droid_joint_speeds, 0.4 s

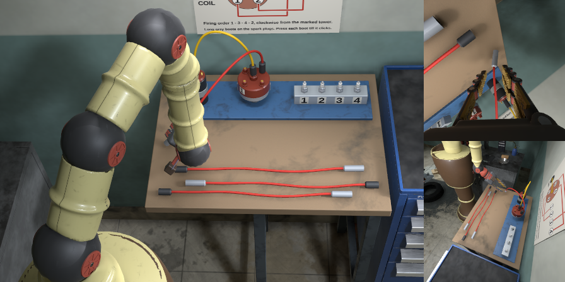R joints 39 39 21 118 130 46 -132, 557 -223 1019, 73 13 -68, 36 76 53, 40. Torso joints 442. Camera -588 -288 2455, 61 -1 -79, -11 -99 -7

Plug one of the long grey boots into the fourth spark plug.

[-0.11, -0.01, 0.03, 0.03, 0.16, -0.06, 0.09, 0.70, 0.000]
